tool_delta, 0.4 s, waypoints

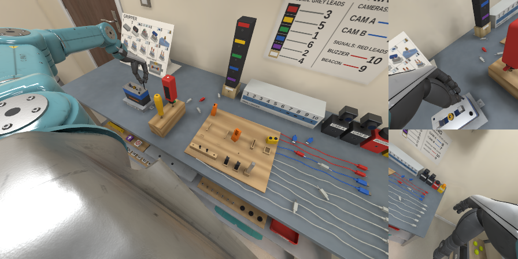R 546 162 -163, 0 100 0, 71 0 71, 96, tips 15 -12 123, 21 106 124, 4 106 125. L -249 422 623, 5 97 -25, -52 -19 -83, 2, tips 15 -39 124, 24 -56 126, 7 -56 125. Base. Head 45 52. Camera 567, 0 79 61, 100 0 0

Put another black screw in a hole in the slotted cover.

Rt500500500 L499497504500500500498t500498500i500501500m500501500
